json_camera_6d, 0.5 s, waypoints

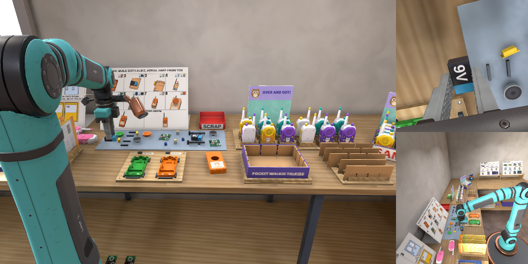R -345 10 1025, 1 90 44, 4 -44 90, 26. Base. Camera 523, -2 -90 -43
{"arm": {"position": [-0.345, 0.010, 1.025], "rotation": [-0.999, -0.008, 0.038, 0.037, -0.438, 0.898], "gripper": 0.026}, "base": [0.000, 0.000, 0.000]}

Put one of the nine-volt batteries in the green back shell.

{"arm": {"position": [-0.247, 0.069, 0.899], "rotation": [-0.999, -0.003, 0.040, 0.037, -0.435, 0.900], "gripper": 0.020}, "base": [0.000, 0.000, 0.000]}
